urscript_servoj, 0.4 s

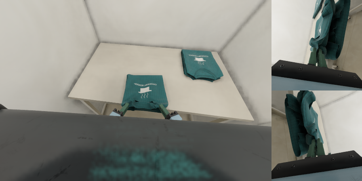R joints -19 6 -11 133 -145 23 -122, 347 -129 879, 88 42 -22, 25 -1 97, 5. L joints 51 42 -101 131 -53 -73 7, 343 69 879, 90 -38 -23, -25 0 -97, 6. Torso joints 468. Base. Camera 142 5 1373, 53 4 -85, 7 -100 0
servoj([-0.3335, 0.0979, -0.1848, 2.3233, -2.5297, 0.3950, -2.1228]) # right
rq_move(242) # right
servoj([0.8942, 0.7300, -1.7681, 2.2847, -0.9197, -1.2770, 0.1147]) # left
rq_move(241) # left
set_torso([0.468])
set_base([0.000, 0.000, 0.0000])

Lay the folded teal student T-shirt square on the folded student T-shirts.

servoj([-0.3315, 0.1382, -0.2064, 2.2841, -2.5010, 0.3148, -2.1409]) # right
rq_move(255) # right
servoj([0.8800, 0.7239, -1.7753, 2.2491, -0.9685, -1.2699, 0.1377]) # left
rq_move(238) # left
